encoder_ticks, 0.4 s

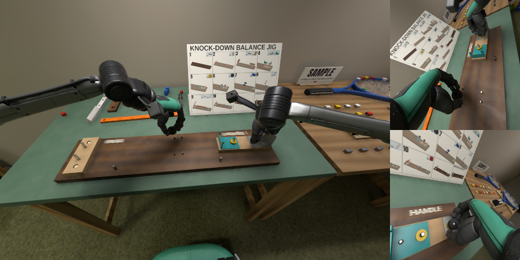R joints 83 65 -81 131 -134 101 -76, 449 -252 72, 0 0 -100, 73 -68 1, 33, tips 16 23 124, 24 70 125, 7 72 125, -10 42 59, -22 41 52. L joints 92 47 -83 116 75 -60 21, 472 34 107, 0 1 -100, -64 77 1, 23, tips 16 -27 125, 24 -64 125, 7 -66 126, -10 -41 61, -21 -40 56. Torso joints 232. Base. Head -5 38. Camera 146 -8 434, 69 -7 -72, -9 -100 1
2992,2792,1131,3533,528,3200,1181,33,16,23,124,24,70,125,7,72,125,-10,42,59,-22,41,52,3094,2586,1105,3368,2900,1369,2292,23,16,-27,125,24,-64,125,7,-66,126,-10,-41,61,-21,-40,56,232,0,0,2048,1990,2480

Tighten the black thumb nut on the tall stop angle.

2982,2921,1136,3579,538,2942,875,35,16,22,124,24,72,125,7,72,125,-10,39,65,-21,39,60,3094,2586,1105,3368,2900,1369,2292,8,16,-31,124,24,-63,125,7,-63,125,-10,-42,61,-21,-40,56,232,0,0,2048,1991,2480
